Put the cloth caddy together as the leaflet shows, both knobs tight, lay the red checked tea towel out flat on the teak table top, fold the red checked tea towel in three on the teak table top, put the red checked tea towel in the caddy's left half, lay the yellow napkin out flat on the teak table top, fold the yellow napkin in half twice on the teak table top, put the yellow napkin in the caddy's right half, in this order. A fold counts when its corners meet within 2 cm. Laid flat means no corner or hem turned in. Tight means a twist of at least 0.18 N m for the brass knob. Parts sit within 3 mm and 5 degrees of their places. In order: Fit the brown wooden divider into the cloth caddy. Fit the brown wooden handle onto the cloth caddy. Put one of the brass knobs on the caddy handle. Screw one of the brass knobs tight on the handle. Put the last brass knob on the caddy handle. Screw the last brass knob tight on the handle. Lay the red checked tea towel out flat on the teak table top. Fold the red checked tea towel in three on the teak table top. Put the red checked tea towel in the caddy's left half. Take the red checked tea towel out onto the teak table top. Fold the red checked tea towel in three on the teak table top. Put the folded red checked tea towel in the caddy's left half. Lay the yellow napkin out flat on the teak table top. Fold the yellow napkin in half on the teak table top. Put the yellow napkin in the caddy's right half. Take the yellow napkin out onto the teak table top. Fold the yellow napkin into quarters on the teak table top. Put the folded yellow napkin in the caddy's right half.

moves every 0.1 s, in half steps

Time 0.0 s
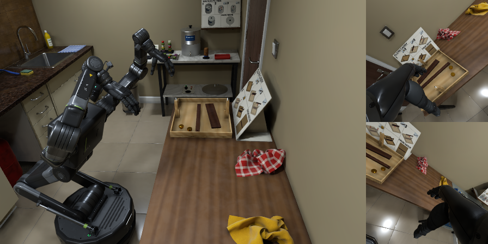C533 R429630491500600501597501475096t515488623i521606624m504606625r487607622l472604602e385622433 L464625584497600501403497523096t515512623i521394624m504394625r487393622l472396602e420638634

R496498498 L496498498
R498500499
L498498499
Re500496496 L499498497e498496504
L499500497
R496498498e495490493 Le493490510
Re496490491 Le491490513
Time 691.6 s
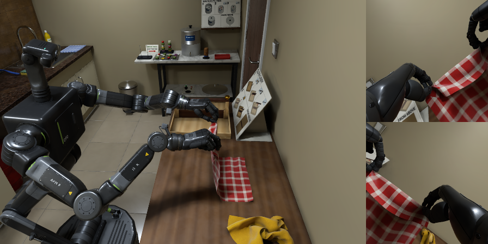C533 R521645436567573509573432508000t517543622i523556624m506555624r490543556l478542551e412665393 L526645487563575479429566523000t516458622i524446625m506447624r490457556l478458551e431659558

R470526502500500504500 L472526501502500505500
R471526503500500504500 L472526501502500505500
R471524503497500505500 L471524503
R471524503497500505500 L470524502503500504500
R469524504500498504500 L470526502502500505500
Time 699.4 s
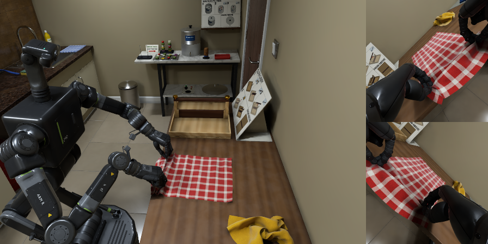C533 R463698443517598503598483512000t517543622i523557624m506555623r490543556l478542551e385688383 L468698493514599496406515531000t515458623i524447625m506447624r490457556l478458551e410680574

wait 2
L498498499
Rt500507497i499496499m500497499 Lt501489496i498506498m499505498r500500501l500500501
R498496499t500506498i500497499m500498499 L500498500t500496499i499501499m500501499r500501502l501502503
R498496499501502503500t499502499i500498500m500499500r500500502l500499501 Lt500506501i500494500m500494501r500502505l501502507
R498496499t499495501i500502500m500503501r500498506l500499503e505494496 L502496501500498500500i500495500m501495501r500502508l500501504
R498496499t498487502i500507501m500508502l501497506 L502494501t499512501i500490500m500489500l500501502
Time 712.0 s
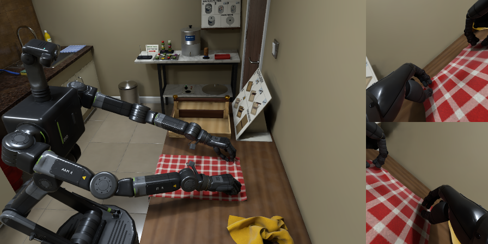C533 R542700432549587507586450510009t515536624i524559625m506559625r490540566l479539560e420662410 L546699484545588485416548527009t515465624i523440626m506441625r490460566l478461560e433660534

R500502500
R502502501t499496500 L502504501
R504502500t499496501 L504502500t500502501
R507502499 L507502499t500503502
R507500499t500495501 L509500500t500504502
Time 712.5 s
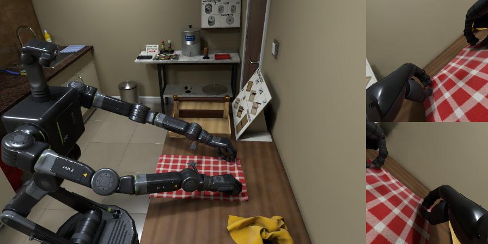C533 R543700432549587508586450510009t515536624i524559625m506559625r490540566l479539560e421659413 L547699484545588485416548527008t515463624i523440626m506441625r490460566l478461560e434658532

R507500499t500495501 L509500500
R507500499 L506500501t500505501
R504500497 L504500502t500505501
Rt499496501
Rt499496501 Lt499505501
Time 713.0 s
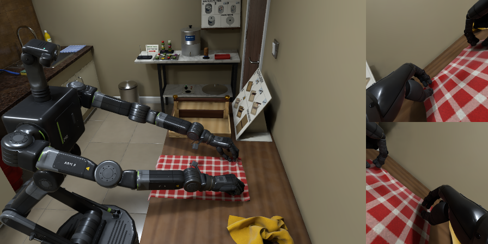C533 R545700431549587508586450510010t515534624i524559625m506559625r490540566l479539560e423655417 L549699484545588485416548527010t516465625i523440626m506441625r490460566l478461560e435655527

R496500500t499496502
hold
hold
Lt498504500
hold
R495498497t500495500m500501500 L495502502t498505500
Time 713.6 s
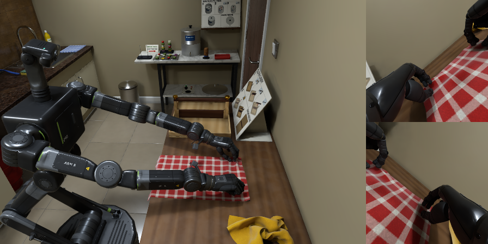C533 R545699431549587508586450510010t515534625i524559625m506559625r490540566l479539560e423655417 L549699484545588485416548527010t515466624i523440626m506441625r490460566l478461560e435655527

R489492494498504499500e492512464 L489494503500496500500
R482486495 L483486507500494500500
R471478499499506497500t499496500i500502500m500501500 L477476510501492498500t499506501i500498500m500498500
R459464497502512496500t499499500 L463460515499488497500t500502500e487532563
R447456493500516496500t500500499i500503500m500503500e462544439 L450452519498484495500t501500500i500497500m500497500
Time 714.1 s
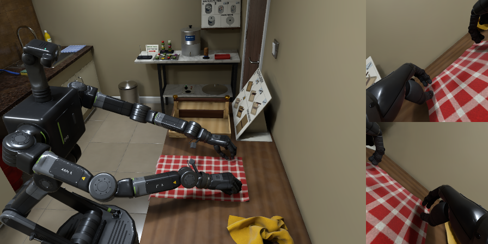C533 R541696430550586504586449506017t515529625i524561625m506561625r490540566l479539560e418662405 L546695485546588488415548523017t514471625i523439626m506439625r490460566l478461560e433661538

R437458492499514493500t500502499 L440458520497486492500t501498500
R431468498500508491500t500500499i500503500m500503500 L434470515497490492500t501500500i500497500m500497500
R427478502501504489500t500499500 L430480513497496492500
R424484508501502489500t500497500i500503500m500503500 L424484512498498490500t500502500i500497500m500497500
R420488510500500491500 L421488513498500490500t500502500e461536554
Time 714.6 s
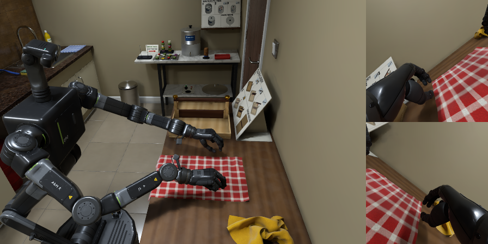C533 R524689429557582500582443499020t515529624i524564625m506564625r490540566l479539560e406674392 L529687490554584490418555515021t515471625i523435626m506435625r490460566l478461560e425673553

R418490511500498491500t500497500i500503500m500503500 L418490511498500490500t500503500i500497500m500497500
R412490513498498490500 L416492510498502490500
R411494515498500490500t500497500i500503500m500503500e443534470 L412494508498502490500t500503500i500497500m500497500
R412492517500500491500 L410494507498502490500
R412494517500498491500t501497500i500503500m500503500 L408496504498500490500t500503500i500497500m500497500e453530534
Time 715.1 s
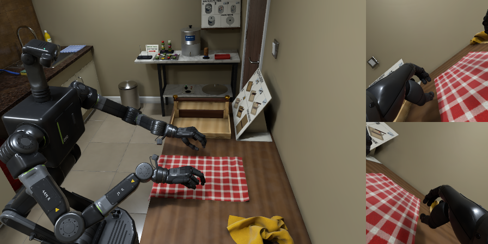C533 R503686432564577500577436499028t514525624i524568625m506569625r490540566l479539560e392683384 L509685493562578488423563514028t515475625i523431626m506431625r490460566l478461560e413682565

R409496514500498491500 L409496502497500492500
R409498514498498490500t500497500i500503500m500503500 L410496500497500492500t500503500i500497500m500497500
R409496514500500491500 L411498501500502491500t501503500
R411496515501500489500t500496500i500503500m500503500e438522486 L410498503500502491500t501503500i500497500m500497500e450524526
R413496516501498489500 L412500504498502490500t500503500
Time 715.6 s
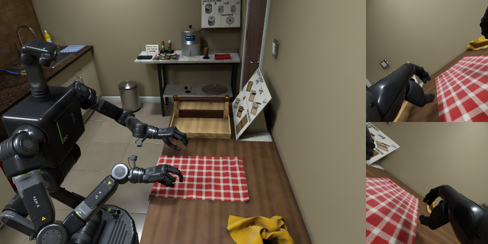C533 R481684434571571501571429499036t515522624i524572625m506572625r490540566l479539560e376690379 L486683493568572487429569513036t515478625i523428626m507428625r490460566l478461560e401688572

R413500516498498490500t500496500i500504500m500504500 L411502506498500490500t500503500i500497500m500497500e447520524
R412504513499500488500 L410504507498500487500t500503500i500497500m500497500
R410508512498500486500t500496500i500504500m500504500 L409506509498500487500t500503500i500497500m500497500
R408514513498500486500e410516496 L406512507498500486500t500503500i500497500m500497500e429520524
R406518512499498484500t500496500i500504500m500504500 L406516507497500485500t500503500i500497500m500497500
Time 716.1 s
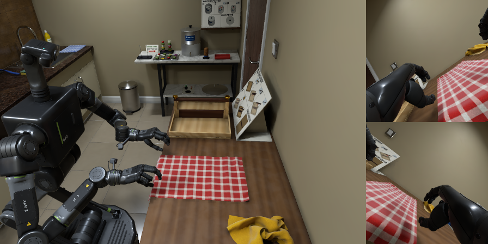C533 R459685437578562500562422500046t515516624i524577625m506577625r490540566l479539560e357695378 L464684495575564485437577511045t515483625i523423626m507423625r490460566l478461560e385693578

R409524509499500484500 L409522509497500485500t500504500i500497500m500497500
R419528508499500484500t500496500i500504500m500504500e411500498 L418526509497500485500i500497500m500497500
R434532506499500484500m500502500 L431532507498500486500t500504500i500497500m500497500
R449540507500500487500 L445540505498500486500e451498517
R463550506500500491500 L461552505498500490500
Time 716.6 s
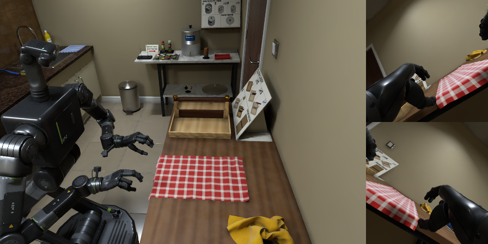C533 R439692439586551501551414500055t515512624i524582625m507582625r490540566l479539560e336695377 L445690497583553484447585509054t515488625i523419626m507419625r490460566l478461560e368695583

R476554503499500493500 L476556503499500493500
R486550502 L487552500500500496500
R493538501499500497500 L494538499499500497500
R500520500
hold
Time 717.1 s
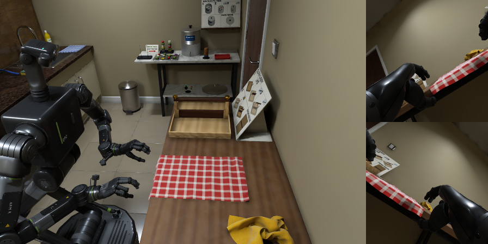C533 R436702439588547500547412500055t515512624i524582625m507582625r490540566l479539560e331695379 L441701498585550483451587508055t515488625i523419626m507418625r490460566l478461560e363695583

hold
hold
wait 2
R503500499 L504502500
R505500498
L504500500
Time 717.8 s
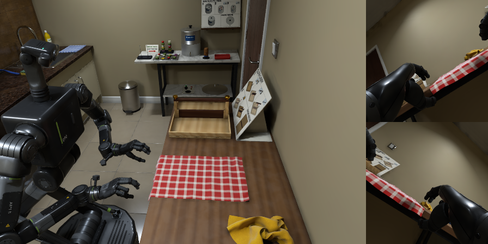C533 R436702439588547500547412500055t515512624i524582625m507582625r490540566l479539560e331695379 L441701498585550484451587508055t515488625i523419626m507418625r490460566l478461560e364695583

hold
hold
hold
R507500499501500503500i500499500 L507500499501500503500
R512498499502500505500t500502500 L515502497502500505500t500498500
R522498498500500509500t500501500m500499500 L525500495503500508500t500499500i500501500m500501500
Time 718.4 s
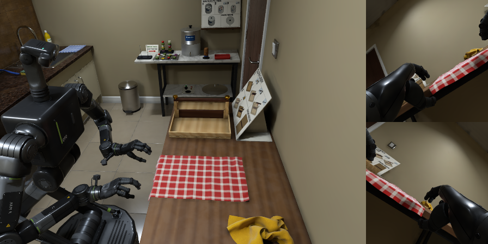C533 R437702439587550501550413500054t515512624i524581625m507582625r490540566l479539560e332695379 L443701497584552484449586509054t515488625i523419626m507418625r490460566l478461560e364696583

R529500497501500512500t500502500i500498500m500498500 L530500495501500512500t500498500i500502500m500502500
R534500495502500514500t500505500i500498500r500500499l500500499 L533498497502500514500t500496500r500499499
R537498494501500516500t500502500i500498500m500498500r500501500 L536500496503502515500t500498500i500502500m500502500r500499500
R536496496501500516500t500503500r500500499 L536500496503502515500t500496500i500502500m500502500
R533500497502498514500t500504500i500497500m500497500r500500498l500500498e537502494 L535500498504500513500t500500499
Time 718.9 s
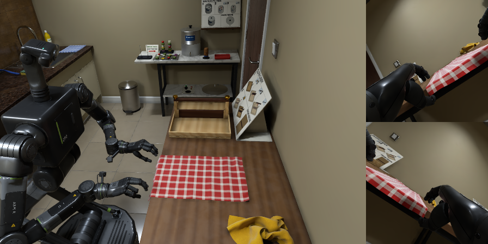C533 R445703438580560501560420499048t515516624i524579625m506579625r490540566l478539559e338696380 L451702496577562484439579511048t515484625i523421626m507421625r490459566l478461560e369696581

R531504496501500512500t500499500i500499500m500499500r500500501l500500501 L531504496503500511500t500501500
R528508494500500509500r500500501 L529510497503500508500t500501500
R522510498 L522512496e518498496
R516510499501500503500 L514510498500500504500
R509506500499500502500 L507506499
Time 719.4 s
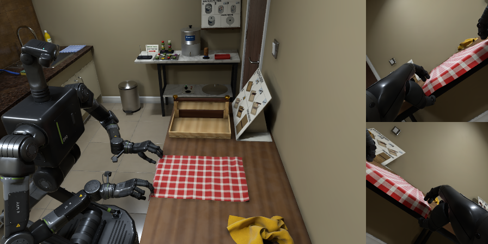C533 R451705438577564501564423499048t515515624i524578625m506578625r490540566l478539560e343697379 L456704496573566485435575512048t515485624i523422626m507422625r490459566l478461560e374696580

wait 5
L500498500
hold
hold
hold
R500500500
L500502500
R500502500 L500504500
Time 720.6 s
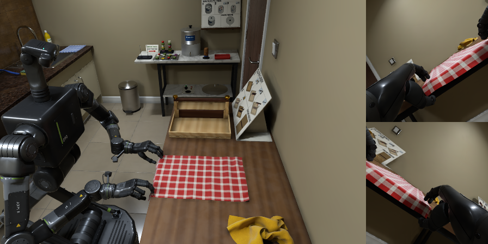C533 R451705438577564501564423499048t515515624i524578625m506578625r490540566l478539560e344697379 L456705496573566486435575512048t515485624i523422626m507422625r490459566l478461560e374696579

R501504498 L502508501
R499506497 L502508501
R499506497 L502508501
R499506497 L502508501
R501506498 L502508501
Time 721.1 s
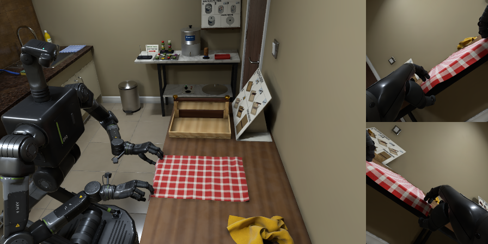C533 R450707437576564501564424499048t515515624i524578625m506578625r490540566l478539560e343697379 L456707496573566485435575512048t515485624i523422626m507422625r490459566l478461560e374697579

R501506498 L502506501
L500506500
R502504501
L502504501
Li500501499
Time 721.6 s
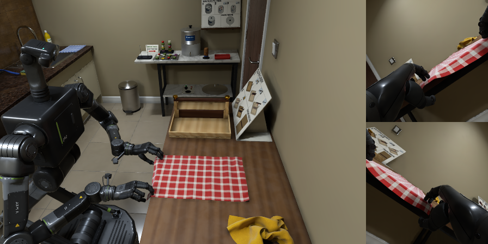C533 R450708437577564501564423499049t515515624i524579625m506579625r490540566l478539560e343697380 L456707496574566485435575512049t515485624i524421626m507420625r490459566l478461560e373697579

hold
Li500502499m499502500
Li500502500
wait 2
R503500499 Lm500503500
Rm500499501 Li500502500
R503502499i500499501 L502504501
R503504499 L502506501
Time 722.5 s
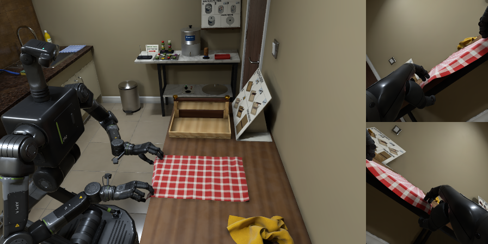C533 R450708437577564501564423499049t515515624i524579625m506579626r490540566l478539560e342697380 L456707496574566485435575512049t515485624i524421625m506421625r490459566l478461560e373697579

R504504500m499499500 L502508501m500503500
R507504499i500499500 L506508501
R510504498 L509508500i500503501
R512504499i500498499 L512506499m500504500
R512502499 L510506498
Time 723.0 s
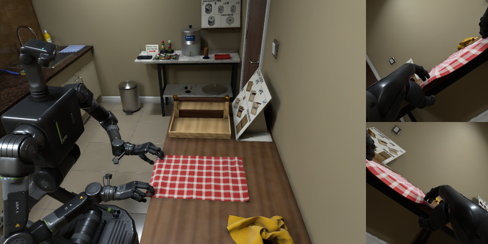C533 R451708437577564501564423499049t515515624i524579626m506579626r490540566l478539560e343697380 L457707496574566485436576512049t515485624i524421626m506421626r490459566l478461560e374697579

R512502499m500498499 L510508498
R512504499 L512508499i500503499m499504499
R512504499 L512508499
R510504498m501498500 L512508499i500503499
R510502498 L512508499
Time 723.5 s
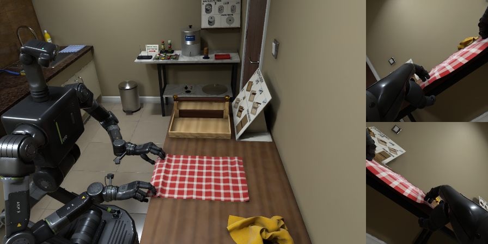C533 R453708437577564501564423499049t515515624i524578625m506579625r490540566l478539560e344698380 L459707496574565485436576512048t515485624i524422625m506422625r490459566l478461560e375697578

R510502498 L510508498m500502500
hold
hold
hold
R504500500501500507500t500503500i500497500m500497500 L504506500501500507500t500498500i500503500m500503500
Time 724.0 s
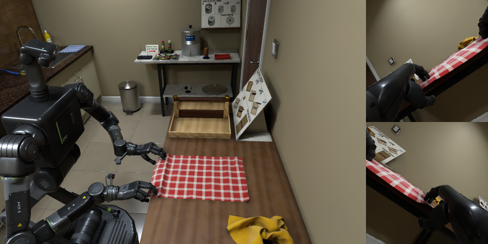C533 R454708437577564501564423499049t515515624i524578625m507578625r490540566l478539560e345698380 L460707495574566485436576512048t515485624i524422625m506422625r490459566l478461560e375697578

R506498501502500510500t501504500i500498500m500498500l501500499 L506504501502500510500t500496499i500502500m500502500r500500499
R506496501501500512500t500502500l501500500 L507502499502500513500t500498500m500499500r500501500
R506498501498500512500t500504500i500495500m500496500 L507502499504500513500t500496500i500504500
R504496500498500512500t500504500 L506500501503500515500t500496500
R504496500500500513500m500496500 L504498500503500515500t500496500
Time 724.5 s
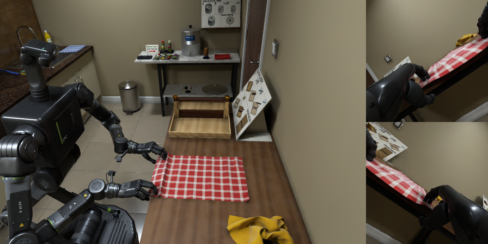C533 R455707437571570501570429499041t515520624i524575625m507576625r490540566l479539560e349697379 L460706495568572486429570513043t515480624i524422625m506421625r490460566l478461560e378696578

R505496498501500516500t500503500i500495500m500495500 L506498501504500518500t500496500i500499500m500499500
R507496499501500521500t500503500e535486484 L506496501505500521500t500498500i500502500m500501500
R507496499499500524500t500503500i500495500m500495500 L506494501506500523500t500494499i499505500m500504500r500499498l501500498
R507496499500500525500t500503500i500494500m499495500 L506494501506500523500t500498500i500505500r500499500l501500500e537486499
R505496498500500525500t500503500 L506494501506500523500t500498500i500510500m500509500
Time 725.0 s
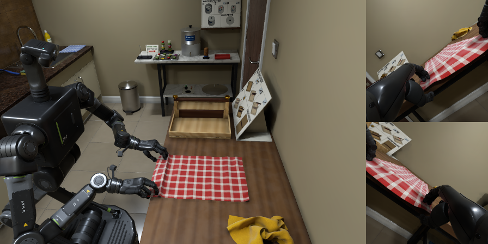C533 R455705437559581501581441499032t515524624i524570626m507572625r490540566l479539560e356694376 L461705495556582489419557515036t515474624i524424625m506423625r490460565l479461559e384694578

R505496498500500522500t500503500m500495500 L504496502506500523500t500499501i500505500m500511501r500500501l500500501
R503500499499500515500t500499500m500499500 Li499506500m500510500
R501502498500500509500t500504499i499495499m500497499r500500499l500500499 L500504500i499506500m500499500
R500504500t500501500i499498500m500498500r500499500 Lt500497499i499504499m500504498
Rt500502500i499496499r500500499 Lt500491498i499506499m500508498r500500497l500500498
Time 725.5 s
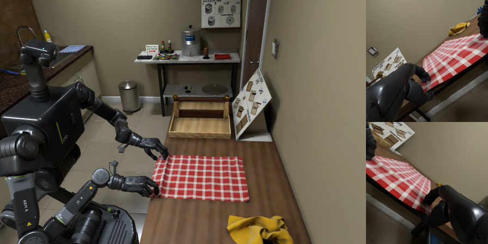C533 R455704437551586501586449499027t515528624i524568626m507570625r490540566l479539559e361693376 L461704495548587491414549516030t515473624i524429626m507426626r490460566l479461560e388693577

Rt500507499i499493499m500495499r500500498l500500498 Lt499500500i500502500m500506500r499500500l501500500
Rt501513497i499490498m499492498r500500497l500500497 Lt500503501i500501500m499500500r500500501l500500501
Rt501511497i499491498r500500497l501500497 Lt500498499i500504499m499503499r500500501l500500501
Rt500505499r500500497 Lt501489497i499507498m500507498r500500497l500500498
Rt499497501i500495499m500498500r500500497l501501498 Lt501486496i499509498m500508498r500500497
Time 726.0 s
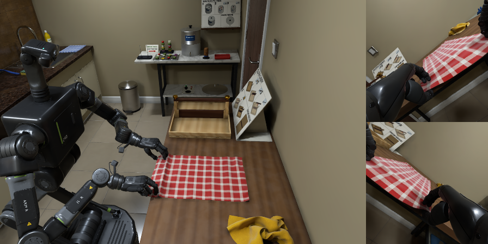C533 R455704437551586501586449499012t516537622i523564625m506565624r490540562l479539556e361693376 L461704495548587491414549516023t515467623i524430625m506428625r490460565l479461559e388693577

Rt499496501i500497499r500500497l500500498 L500508500t501491497r500500497l501500497
Rt499496501r500501498l500501498 Lt500498500i500503500m500503500r500500497l501499497
Rt500496501i500497500m500499500 Lt500500501m500502500
Ri500498500r500501501l500501501 Lr500499498
Rt500497501m500500501r500501502l500500502 Lt500499500i500503500m500503500r500499498l500499499
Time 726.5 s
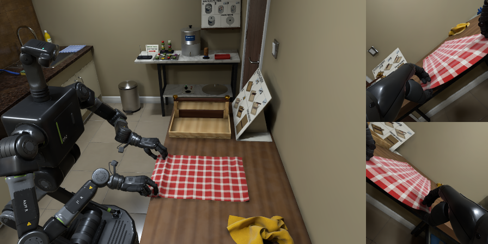C533 R455704437551586501586449499018t515532623i524564626m506566625r490541560l479540554e361693376 L461703495548587490414549516019t515465623i523432625m506430625r490460561l479460555e388693577

Rr500500503l500499503 Lt500498499i500504499l500499499
Rl500500502 Lm500504499
R498510499t500499500i500499500r500500502l500500502 L499510502t500501500m500504500r500500501l501501501
R496510500500500500500t500498500i500501500m500499500r500500502l500500502 L496510503t500502501i500501500m500501500r500501506l500502505
R493510501 L495510502t500498500i500503500m500503500r500501504l500501504
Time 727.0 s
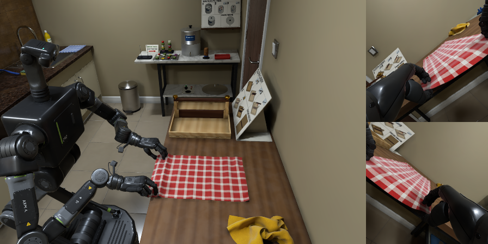C533 R455704437552586501586448499023t515529624i524566626m506568625r490541564l479540558e360693376 L461703496548587490414549516021t515466624i524432625m507429625r490460563l479461557e388693577

R492510503t500499500m500497500r500500502l500500502 L493508501500500500500t500496499m500504499r499500500l500500501
R490510502499500502500t500501500i499497499m500498499l500499501 L492508503t500494498i499505499m499506498r500500497l501500498
R490510502500500500500t501506499i499494499m500495499 L490508502500500500500t500494498i499506498m499506498l501500498
R493510501500500496500t501512497i499491498m500492497r500500497l500500498 L492508503499500497500t500495499m500506499r500500497l500500498
R493510501499500493500t501515496i499489497m500490497l501501497 L493508501499500493500t501496499i499506499m500506499l500500498
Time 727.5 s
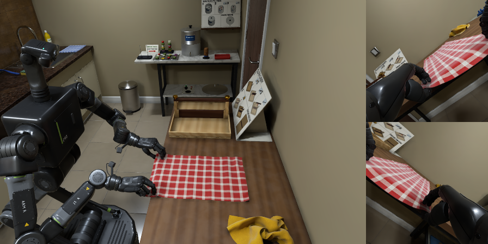C533 R453704437555584501584445499014t516537622i524565626m506567625r491541564l478539558e358693376 L459703496551586490416552516010t516458622i523434624m506432625r490460560l479460555e386693578

R493510501500500491500t501512496i499490497 L493508501498500490500t501496499l500500498
R493510501500500491500i499490497m499493498r499500497l501501498 L492508498498500490500t501496498i500506499m500506498r500499498l500499498
R493510501500500491500m499494498l500500498 L494506499498500490500t500495498i500507498m500506498
R494510499500500491500r500500497l500500498 L494506499497500489500t500495498m500506498r500499498l500499498
R496508500499500488500i499493498m500495499r500501497l500500498 L496506500496500487500t500497499i499506499r500499498
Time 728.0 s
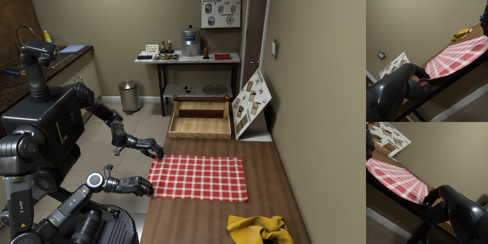C533 R452704437563578501578437499001t517545619i524560624m506561623r490541560l479540554e353694376 L458703496559580488422560514002t516453620i524438624m506436624r490459558l478459552e382694579

R496508500498500486500t500502500l500501498 L494506499497500485500l500499498
R496508500499500484500i499493498r500501497l500501498 L494506499497500485500m500505499r500499499
R496508500500500482500t500503500m500496499l500501498 L493504501496500482500t500497499i499506498r499499499
R496506500500500482500i499493499m500496499r500501498e476506508 L496504500496500482500t500496499r499499499e482502504
R496504503501500485500t500504499 L496504500497500485500m499504499
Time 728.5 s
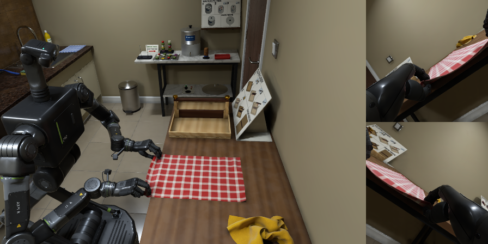C533 R451704437574568501568426500000t516544621i524557625m506558623r490542556l478541551e346696378 L456704496570570486431571512000t516454620i523440624m507439624r490458556l478458551e376696580

R499502502500500491500t500505498i499493498m500497499 Li500505499
Rt500507498i499493498m500497500 Lt500495499
Lt500496499
Lt500500501i500503500m500502500r500499500
Rt500508497i498492498m500496499
Lt500498499i499504499m500503499
Ri498492497 Lt500494498i499505498m500505499
Rt501510496i499491497m500496498 Lt500492497i499506498m500505498
Li499507498m500506498
Lt500492497
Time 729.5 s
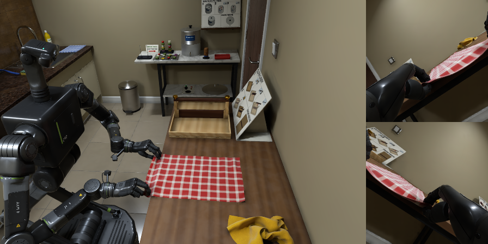C533 R450704437575566501566425499000t517543622i524555625m507555623r490542556l478542551e344696378 L456703496572568486433573512000t516454622i523441625m506440624r490457556l478458551e375696580

hold
L503502499500500500500
Lm500506498
hold
R502502501
Lt500491497
Li499507498
Lt500491496
R503500499 Lm499506498
Lt500491496
Li499508498
hold
Li499508497
Lm500506498
hold
Lt500490496
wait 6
R499496502499500502500 L500498500501502503500
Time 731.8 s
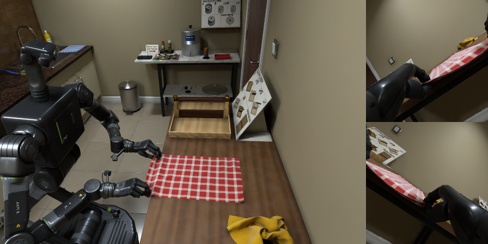C533 R450704437575566501566425500000t517543622i524555625m507555623r490542556l478542551e344696378 L456703496572568485433574512000t517453622i523442625m506441625r490457556l478458551e375696580

R498490504500502504500 L500492500
R497482505500504504500 L501482498502504505500
R498476504501504507500 L503476499503504508500t500495498i499505498m500503498
R504472500500502509500m499496499 L507472499503502511500t499500500i500503500m500501500
R512470499500500513500 L513470498502500513500
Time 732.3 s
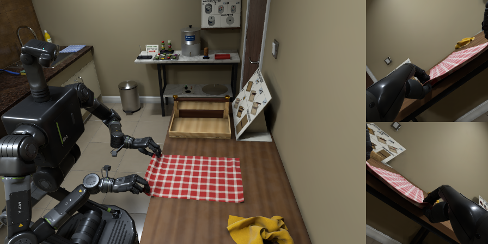C533 R450700438571570500570429498000t516544622i524554625m506554623r490542556l478542551e347697379 L456699496567573485429569515000t516454622i524442625m506442624r490457556l478458551e378694581

R516470499501500516500 L518468496503500515500i500503499
R519472499500500518500t501511496 L521470495502500517500t499498499i499504498m500502499
R522472498500500518500 L522470496504500518500r500500501
R523472499500500518500 L522474498504500518500t500497499l501500501
R523472499501500519500m500496498 L522472498504500518500
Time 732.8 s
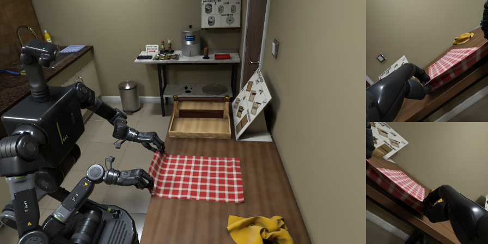C533 R455693438560580499580440498000t516544622i524554625m506554624r490542556l478542551e359695378 L461692495556582488420557517000t516455622i523443625m506442624r490457557l478458551e388692578

R523472499501500519500 L522474496504500518500
R522474498501500519500 L524474497504502518500e550478486
R522474498501500519500i497491497 L524474497504500518500
R522472496501500519500 L524474497504500518500
R524472497501500519500e559478504 L525474495503500520500
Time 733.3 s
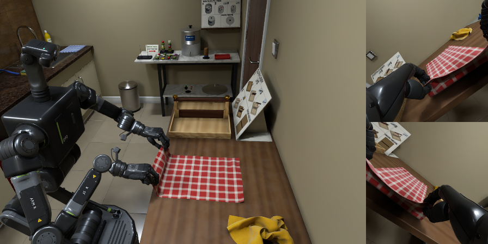C533 R460688437546589501589454497000t515544622i523554626m506554624r490542556l478542551e373692380 L467687494542590491412543519000t516455623i523443625m506442624r490457557l479458552e400688573

R525472495501500519500 L526474498503500520500
R525474495501500519500 L524476497503500520500
R527476496501500519500 L526476498503500520500
R526478498501500519500 L524478497504500518500
R529480497502500522500 L527480496501500519500
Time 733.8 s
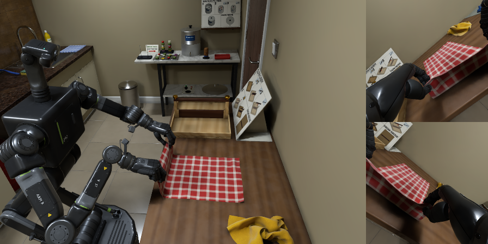C533 R466683436530595502595470497000t515544622i523554626m506554623r490542556l478542551e386686382 L473682493526596493406527520000t516455623i523443625m506442624r490457557l479458552e411682568

R529482497502500522500 L527482496503500520500
R530482495502500522500 L529482497503502520500
R529482497503498520500 L529482497503502520500
R530484498501498519500 L530484498503500520500
R532486499501500519500 L530486498503500520500e532468478
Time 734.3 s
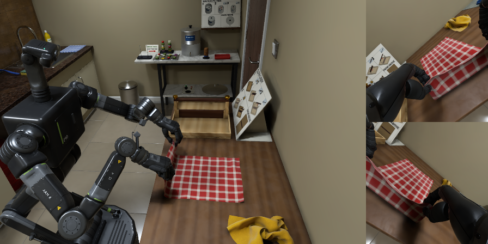C533 R474679435512599504599488498000t515544622i523554626m506554623r490542556l478542551e397680387 L481679492509600496403509521000t516455623i523443625m506442624r490457557l479458552e420676561

R531488496501500519500 L529488497501500519500
R527488496502500517500 L526488498502500517500
R520492497502500513500 L522492498502500513500
R513494500502500510500 L514494498503500508500
L505496498500500504500
